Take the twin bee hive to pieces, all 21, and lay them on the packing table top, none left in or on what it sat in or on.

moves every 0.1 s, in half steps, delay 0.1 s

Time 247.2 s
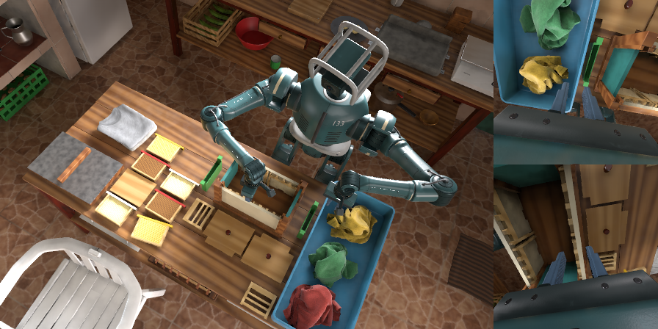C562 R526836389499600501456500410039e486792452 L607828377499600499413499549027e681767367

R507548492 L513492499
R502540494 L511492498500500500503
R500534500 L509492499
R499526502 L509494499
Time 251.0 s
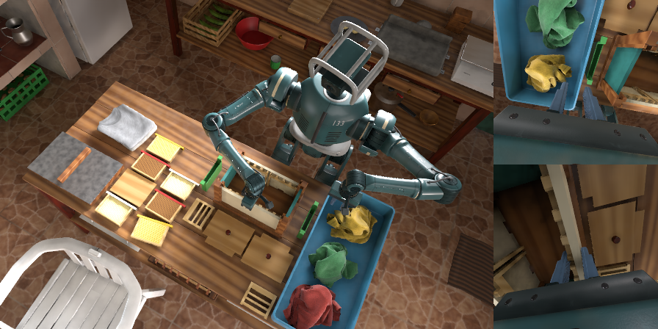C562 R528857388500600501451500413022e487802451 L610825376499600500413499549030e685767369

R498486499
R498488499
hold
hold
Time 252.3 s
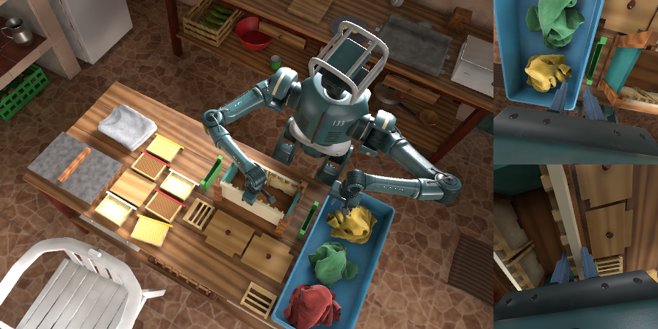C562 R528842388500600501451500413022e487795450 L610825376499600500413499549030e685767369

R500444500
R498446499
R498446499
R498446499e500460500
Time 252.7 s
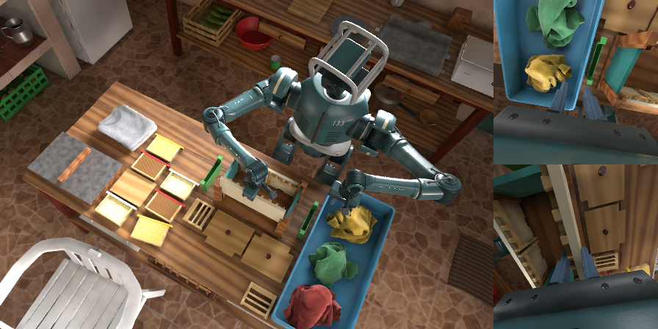C562 R528831388500600501451500413022e487790449 L610825376499600500413499549030e685767369

R497446501499500502500e502448501
R497448501
R497456501e504462501
R498458499e506454502
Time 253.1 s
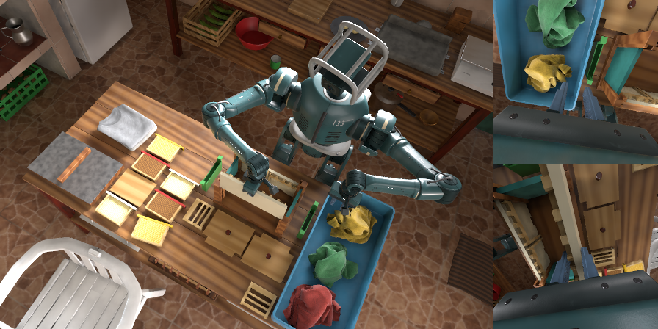C562 R528822388500600500451500413022e487783450 L610826376499600500413499549030e685768369

R500468500
R502474501
R500482500
hold
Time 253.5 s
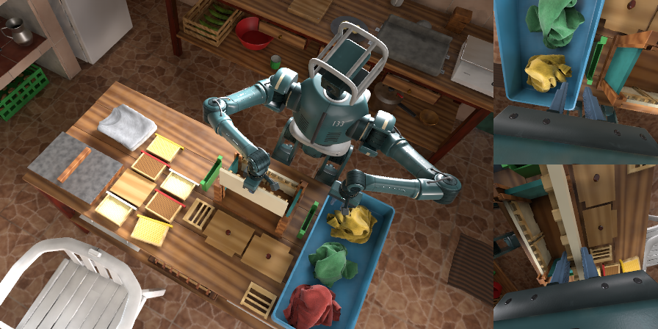C562 R528814388499600500451500413022e488776450 L610825376499600500413499549030e685767369

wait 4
R500500500
hold
hold
hold
R489504479492500505500
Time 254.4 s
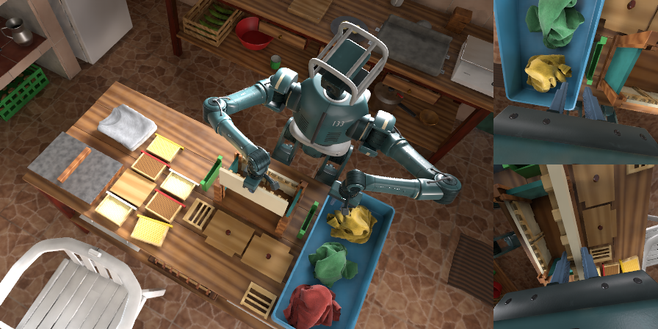C562 R527814388499600500451500413022e488776450 L610825376499600500413499549030e685768369

R476508457484500509500
R462510436476500512500
R452510424473500515500
R449512416470500516500
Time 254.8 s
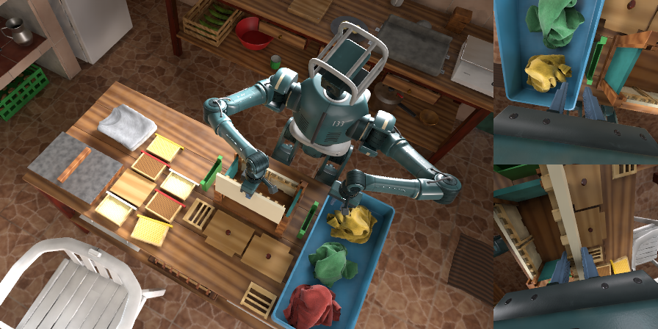C562 R523816381494599491452489413022e489777449 L610825376499600500413499549030e685768369

R447514415470500516500
R447524415468500518500
R448536418470500516500
R452546424473500515500
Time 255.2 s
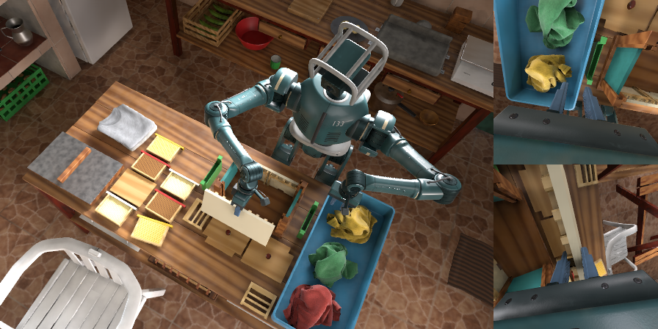C562 R512819363482594470454465418022e490779447 L610825376499600499413499549030e685767369

R457554432476500512500
R462562438479500511500
R465570441481500510500
R468576445484500509500
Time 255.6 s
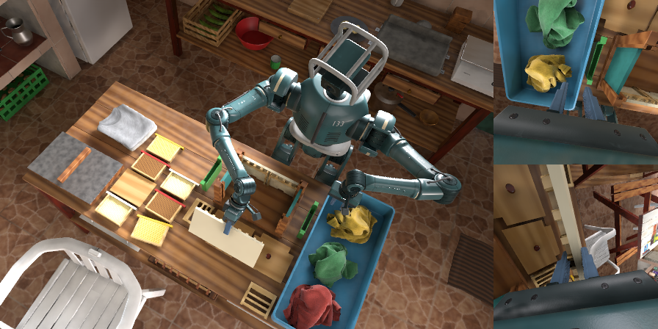C562 R503831349474585455458448425022e491786444 L610825376499600499413499549030e685767369

R469578447484498509500
R470576450484498509500
R471576453486500508500
R477574459489500506500
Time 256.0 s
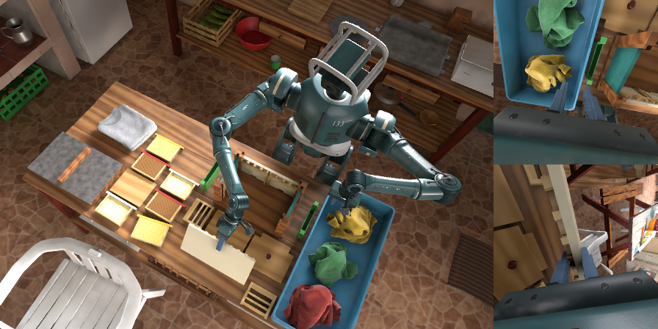C562 R495849336469577445463437432022e496798439 L610825376499600499413499549030e685767369

R482572469492500503500
R488564480495500502500
R494554489
R498540493
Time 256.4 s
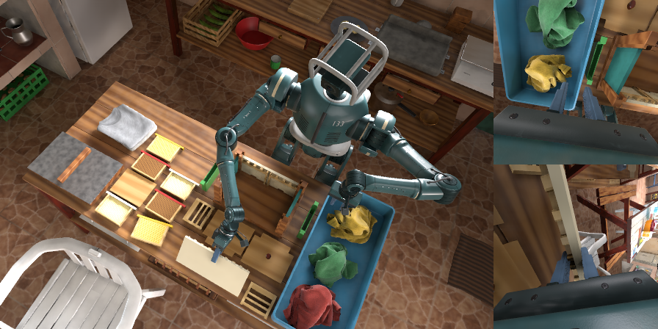C562 R491862331467574442464433435022e501805436 L610825376499600499413499549030e685767369

R500530496
R501516498
R501504498
hold
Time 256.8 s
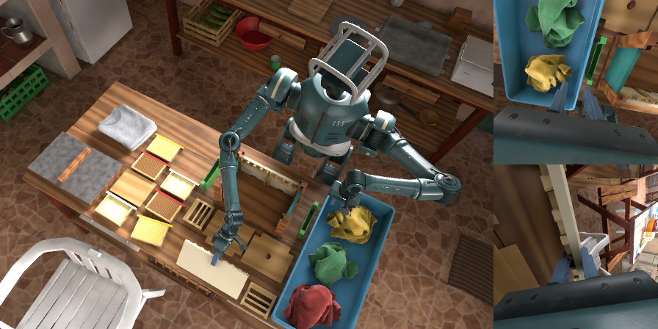C562 R491869330467574442464433435022e504808434 L610825376499600500413499549030e685767369

hold
hold
R499502502
R499504502
R499506502
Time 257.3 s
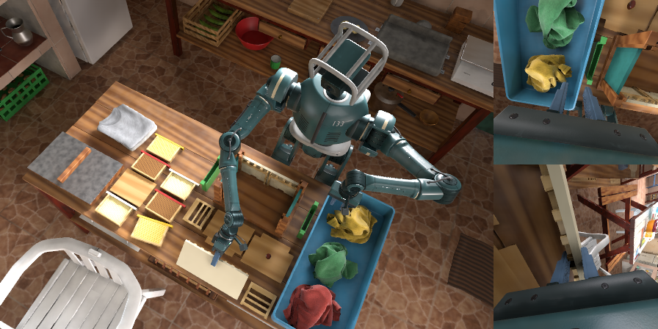C562 R491869330467574442464433435022e504808434 L610825376499600500413499549030e685768369

R498506499
R499506502
R499504502
R500498500
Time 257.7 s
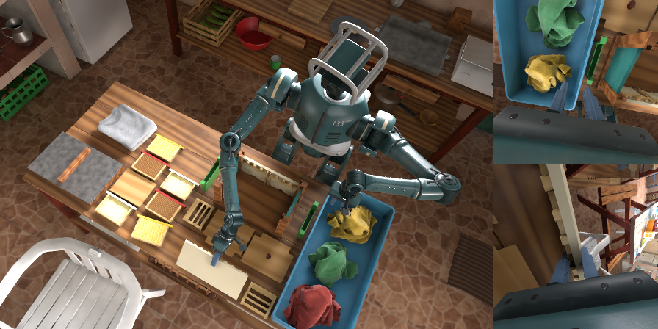C562 R491871330467574441465432436022e504809434 L610825376499600500413499549030e685767369

hold
hold
hold
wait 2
R500500500500500500536
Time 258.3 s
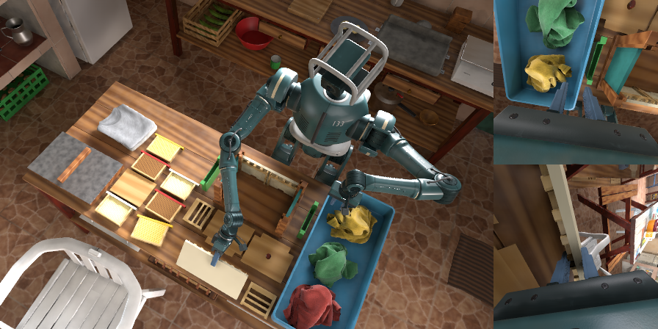C562 R491870330467574442464433435022e504809434 L610825376499600500413499549030e685768369

hold
hold
hold
hold
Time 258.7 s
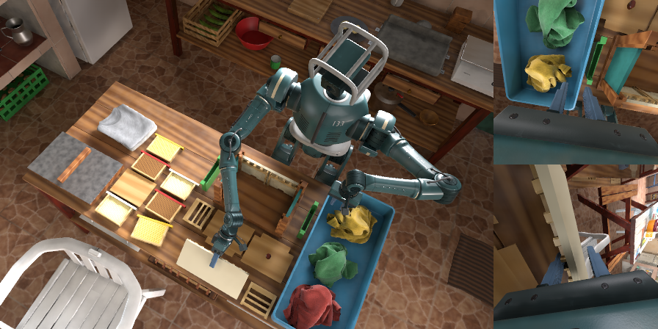C562 R491870330467574442464433435047e504809434 L610825376499600500413499549030e685767369

hold
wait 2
R502504505
R505510508
R506518513
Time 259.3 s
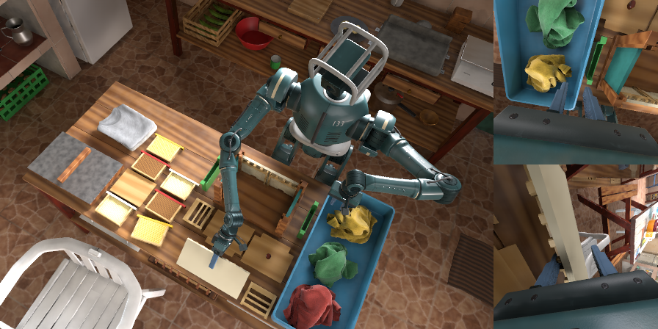C562 R491871330467574442464433435058e504809434 L610825376499600500413499549030e685768369

R508520514501502498500
R508524514
R506524511
R506528511
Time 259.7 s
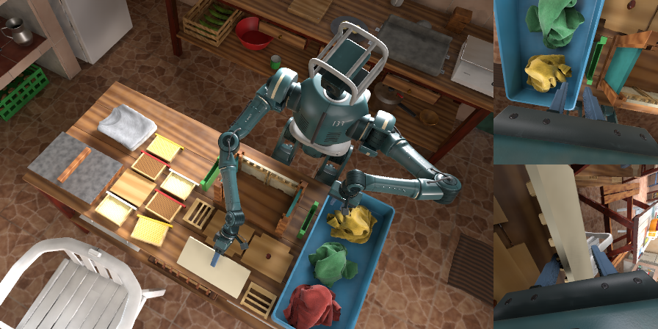C562 R493875333467574442463433435058e503811436 L610825376499600500413499549030e685768369

R505526510
R507518515
R509508521
R512502524
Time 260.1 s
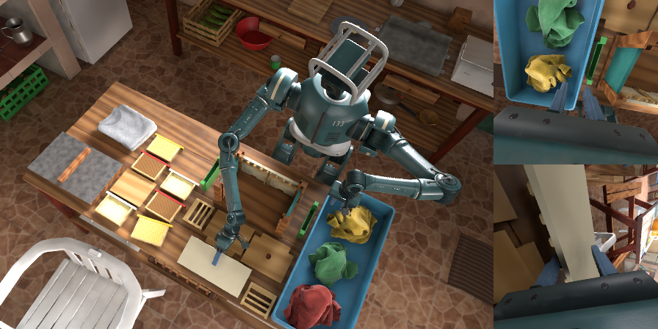C562 R494880335467574442463433435058e503813437 L610825376499600500413499549030e685768369

R513496527
R513476527
R514452525
R514432525
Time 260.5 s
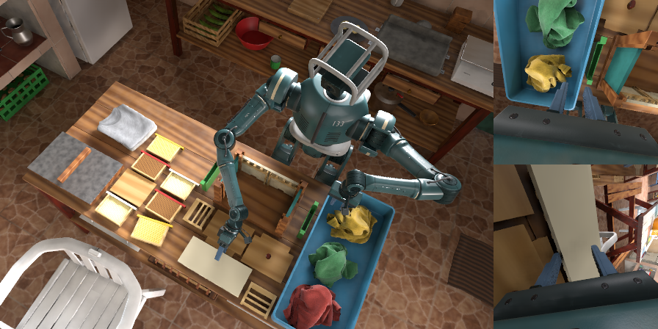C562 R497878341467574442463433435058e498812441 L610825376499600500413499549030e685768369

R510426523
R505450515
R502480505
hold
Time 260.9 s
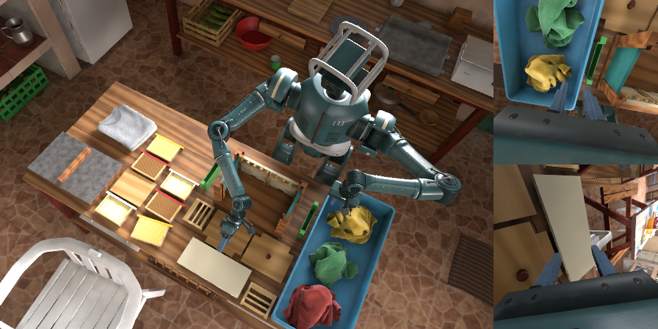C562 R499865345467574442463433435058e492806446 L610825376499600500413499549030e685768369

hold
hold
R506474517506488502496
R512450535513474505493
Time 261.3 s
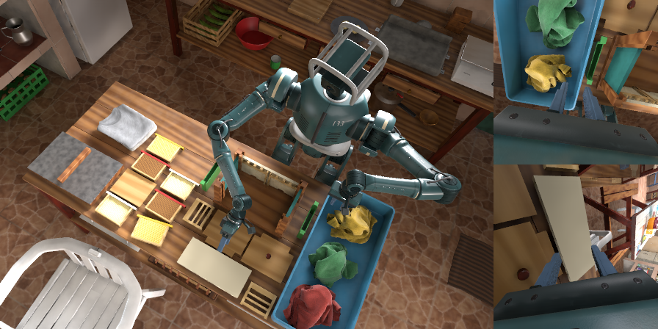C562 R499865345467575442464433435058e492806445 L610825376499600500413499549030e685768369

R514432546515468506500
R514434548518468505496
R514434546518468505500
R517438545518470505496
